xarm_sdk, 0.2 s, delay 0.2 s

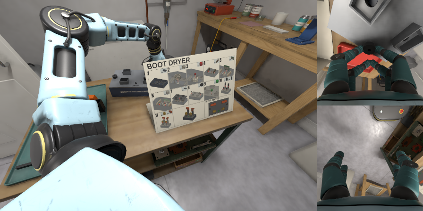R 382 -260 184, 0 0 -100, 0 100 0, 112, tips 19 -66 131, 19 66 131, -19 66 131, -19 -66 131. L 558 443 100, 25 -3 -97, 13 99 0, 21, tips 19 16 130, 19 -20 130, -19 -4 128, -19 6 128. Base. Head 42 48. Camera 112 53 473, 49 45 -75, 67 -74 0
right.set_servo_cartesian([382.0, -260.1, 183.7, 179.9, -0.1, 179.9])
right.set_gripper_position(850)
right.move_thumb(18.6, -65.8, 131.2)
right.move_index(18.6, 65.7, 131.2)
right.move_middle(-18.6, 65.7, 131.2)
right.move_ring(-18.6, -65.7, 131.2)
left.set_servo_cartesian([558.2, 443.4, 99.9, 179.9, 14.8, 172.6])
left.set_gripper_position(156)
left.move_thumb(18.7, 16.4, 130.2)
left.move_index(18.6, -20.3, 130.5)
left.move_middle(-18.6, -4.3, 127.8)
left.move_ring(-18.6, 5.8, 128.0)
base.move(0.0, 0.0, 0.0)
head.move(42.1, 48.1)

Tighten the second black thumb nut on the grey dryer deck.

right.set_servo_cartesian([381.9, -260.1, 183.7, 179.9, -0.1, 179.9])
left.set_servo_cartesian([555.9, 437.3, 100.0, 180.0, 14.6, 150.8])
left.set_gripper_position(43)
left.move_thumb(18.6, -3.8, 121.0)
left.move_index(18.6, 10.6, 115.5)
left.move_middle(-18.6, 17.4, 113.9)
left.move_ring(-18.6, -16.0, 114.1)
base.move(0.2, 0.0, 0.0)
